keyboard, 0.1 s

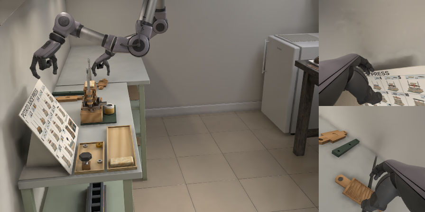R -386 681 2263, 0 100 0, -100 0 -1, 67, tips 15 6 124, 24 88 126, 5 88 126, -11 40 66, -27 38 59. L -476 429 1444, 1 100 0, 78 0 63, 59, tips 15 -10 124, 24 -84 125, 5 -84 126, -11 -40 66, -27 -37 59. Base. Camera 757, -1 37 93, 100 2 0

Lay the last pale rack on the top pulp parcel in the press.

R> f13 w1 x1
